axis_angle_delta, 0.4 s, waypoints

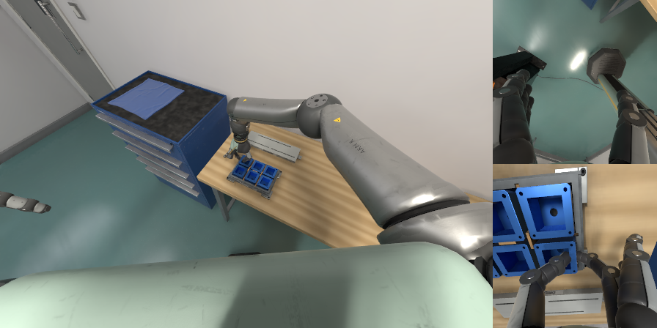R 615 -13 54, 1 0 -100, 52 85 1, 3, tips 0 -13 144, 23 84 143, 0 7 146, -23 78 145. L 266 474 407, 0 0 -100, 0 -100 0, 126, tips 0 76 145, 23 -74 147, 0 -74 147, -23 -74 147. Base. Camera 126 -2 723, 56 -4 -83, -7 -100 0

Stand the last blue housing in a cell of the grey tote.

right position: -0.1 0.0 -0.2; rotation: -0.14 0.89 0.44 0.8; gripper: 0.3; thumb: 0.0 -0.1 0.0; index: 0.0 0.1 0.0; middle: 0.0 0.1 0.0; ring: 0.0 0.0 0.0
left position: 0.0 0.0 0.0; rotation: 0.74 -0.67 -0.04 0.1
base: 0.0 0.0 0.0
